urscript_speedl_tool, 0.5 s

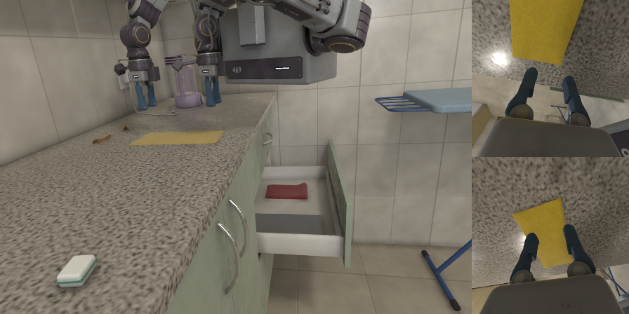R -261 118 863, -1 100 1, 23 -1 97, 40. L -70 118 824, 0 100 0, 24 0 97, 40. Base. Camera 1115, -3 33 94, 100 9 0

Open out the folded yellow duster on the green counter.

speedl(in_tool([0.000, 0.000, 0.000, 0.00, 0.00, 0.00]), a=5) # right
rq_move(113) # right
speedl(in_tool([0.000, 0.000, 0.000, 0.00, 0.00, 0.00]), a=5) # left
rq_move(113) # left
set_base([0.000, -0.016, 0.050])
